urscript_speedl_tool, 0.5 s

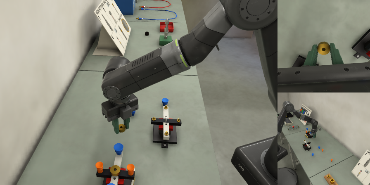R -59 578 552, 0 100 0, 83 1 56, 29. Base. Camera 1522, 0 61 79, 100 0 0

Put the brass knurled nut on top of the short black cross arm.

speedl(in_tool([-0.065, 0.210, -0.051, -0.01, 0.00, -0.40]), a=5)
rq_move(255)
set_base([0.000, 0.000, 0.000])
